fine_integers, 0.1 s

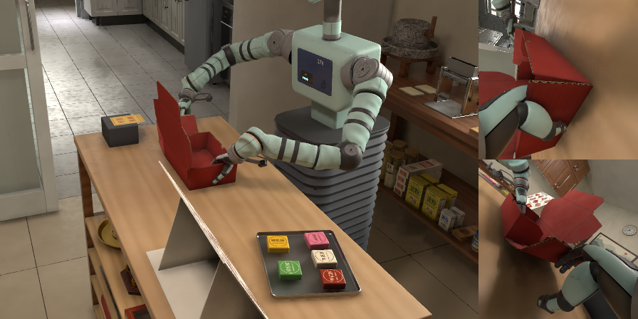R 489 -265 46, 30 35 -88, 70 55 46, 51, tips 13 8 104, 18 71 105, 3 71 105. L 574 105 16, 49 2 -87, 1 100 2, 3, tips 6 -33 103, 14 -48 102, 3 -50 103. Base. Camera 1390 1385 877, -51 -73 -46, -83 56 5
48917,-26541,4649,12580,26486,7009,5083,1297,793,10403,1769,7133,10513,329,7139,10512,57381,10454,1640,218,26278,279,328,647,-3317,10294,1409,-4805,10235,302,-5005,10294,0,0,0

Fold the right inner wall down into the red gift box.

49761,-23632,5560,11738,26383,7174,5714,1300,558,10403,1770,7349,10513,330,7351,10513,57451,10439,676,282,26162,174,0,1707,-6499,8411,1648,-3490,9687,355,-4275,10006,1,2,-1
